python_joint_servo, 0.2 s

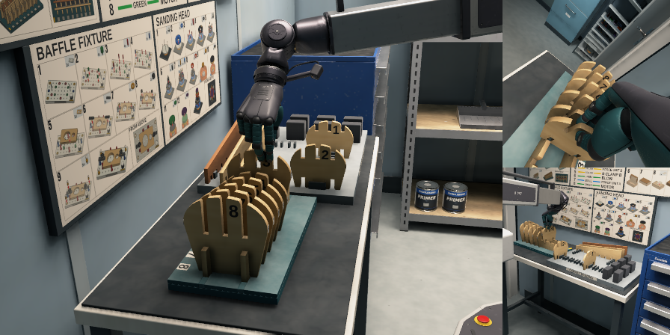R joints -10 83 230 37 -71 -79, 757 232 166, 4 0 -100, 18 98 1, 4, tips 15 38 121, 23 56 122, 6 58 122, -8 29 64, -16 31 57. Torso joints 687. Base. Camera 625 1204 518, 16 -92 -36, -99 -15 -4
arm.servo_j([-0.168, 1.450, 0.230, 0.641, -1.235, -1.383])
arm.gripper.move(0.004)
arm.move_thumb(0.015, 0.038, 0.121)
arm.move_index(0.023, 0.056, 0.122)
arm.move_middle(0.006, 0.058, 0.122)
arm.move_ring(-0.008, 0.029, 0.064)
arm.move_little(-0.016, 0.031, 0.057)
torso.move(0.687)
base.move(0.000, 0.000, 0.000)

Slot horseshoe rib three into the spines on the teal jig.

arm.servo_j([-0.169, 1.442, 0.230, 0.642, -1.227, -1.387])
arm.gripper.move(0.000)
arm.move_thumb(0.018, 0.057, 0.114)
arm.move_index(0.022, 0.048, 0.119)
arm.move_middle(0.005, 0.048, 0.117)
arm.move_ring(-0.008, 0.029, 0.063)
arm.move_little(-0.016, 0.031, 0.058)
